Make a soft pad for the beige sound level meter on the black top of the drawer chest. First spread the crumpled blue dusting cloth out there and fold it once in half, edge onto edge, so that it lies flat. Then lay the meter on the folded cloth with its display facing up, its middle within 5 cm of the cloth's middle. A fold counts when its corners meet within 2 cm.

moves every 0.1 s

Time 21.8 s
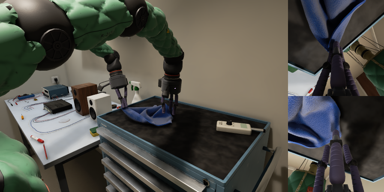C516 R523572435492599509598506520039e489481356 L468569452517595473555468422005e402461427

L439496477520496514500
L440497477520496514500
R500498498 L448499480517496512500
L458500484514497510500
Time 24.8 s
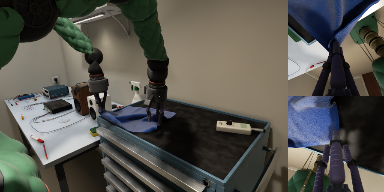C516 R507575422492599510599506515039e487465348 L445569444500600500562500422005e391444416

hold
hold
R498510497500503500500 L500499499
R496521496500506500500
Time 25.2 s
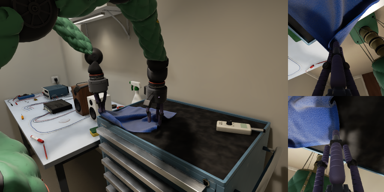C516 R507577422493599510599506514039e487465347 L445569444500600500562500422005e391444416

R496529496500507500500
R497528497
R499520498
R499513498500501500490
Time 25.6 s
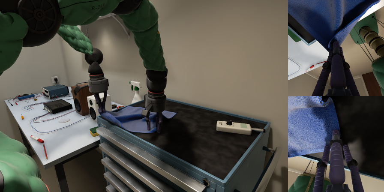C516 R506585421493599510599506508039e488470349 L445570444500600500562500422005e391445416

hold
R499502499500500500490
R498502500
R497501501501500500490
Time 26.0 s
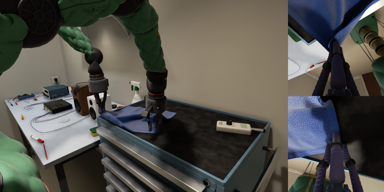C516 R506586421493599510599506508028e488471350 L445569444500600501562500422005e391445416

R497501501501500500490
R497500501501500501490
R498500500500500501490
R498500500500500500493
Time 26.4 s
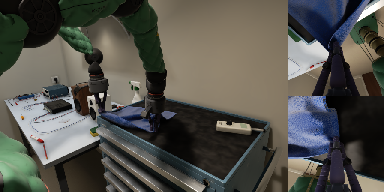C516 R505586422493599510599506508009e488471350 L445569444500600500562500422005e391445416

R499500499500500500495
hold
hold
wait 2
R499485496 L500487498
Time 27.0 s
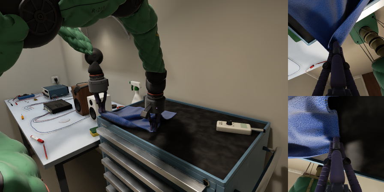C516 R505586422493599510599506508008e488471350 L445569444500600500562500422005e391445416

R498468493500501500500 L500476497
R497446488499505500500 L501460495
R496431483498510500500 L500450493
R494424478497515500500 L501444491
